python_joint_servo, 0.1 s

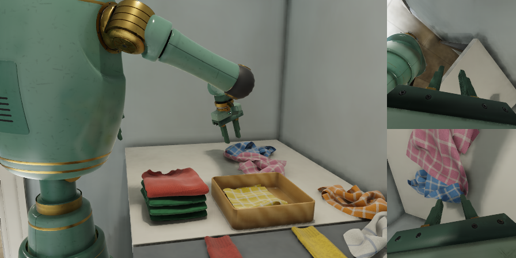R joints 58 44 -67 86 76 -94 10, 546 -320 880, 25 -16 -95, -81 50 -30, 42. L joints 17 16 -53 125 56 -136 -6, 331 67 873, 31 -3 -95, 87 -38 30, 36. Torso joints 378. Base. Camera -657 -775 1222, 86 45 -24, 46 -89 1
right.servo_j([1.009, 0.774, -1.164, 1.505, 1.329, -1.638, 0.174])
right.gripper.move(0.042)
left.servo_j([0.292, 0.281, -0.921, 2.179, 0.980, -2.365, -0.098])
left.gripper.move(0.036)
torso.move(0.378)
base.move(0.000, 0.000, 0.000)

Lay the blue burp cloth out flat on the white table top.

right.servo_j([1.018, 0.781, -1.162, 1.519, 1.349, -1.661, 0.186])
